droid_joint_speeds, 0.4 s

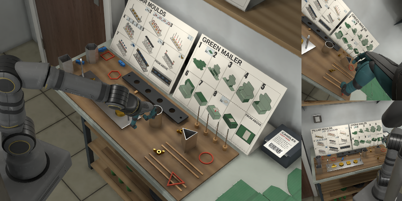R joints 50 -2 -13 116 31 39 -53, 301 -328 238, 0 1 -100, 86 -50 -1, 42, tips 11 3 100, 13 77 100, 5 37 62. Torso joints 576. Base. Camera -595 -766 1349, 64 30 -71, 43 -90 1

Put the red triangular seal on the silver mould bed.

[-0.24, 0.62, -0.26, -0.06, -0.32, -0.77, 1.13, 0.47, 0.000, -0.002, 0.000, 0.000, 0.000, 0.000, 0.000, 0.000, 0.000, 0.000, 0.000, 0.000, 0.000]
